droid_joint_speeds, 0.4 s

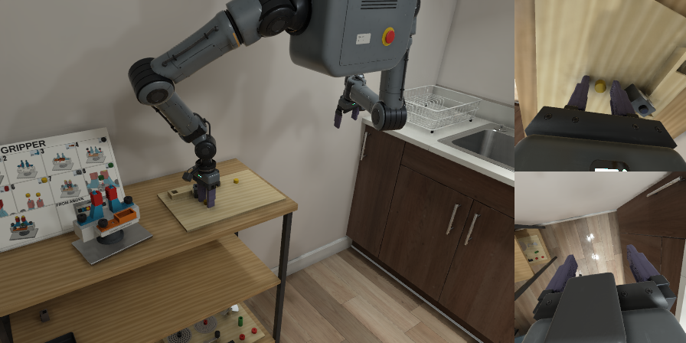R joints -14 -4 24 113 19 -80 -43, 350 -446 164, 24 -21 -95, -3 -98 21, 94. L joints 37 54 -95 96 -41 -33 36, 273 301 23, 0 0 -100, 99 14 0, 40. Torso joints 775. Base. Camera -788 855 775, 72 -52 -47, -57 -82 4

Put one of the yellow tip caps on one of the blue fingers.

[0.00, 0.00, 0.00, 0.00, 0.00, 0.00, 0.00, 0.00, 0.00, 0.00, 0.00, 0.00, 0.00, 0.00, 0.00, 1.00, 0.000, 0.000, 0.000, 0.000]
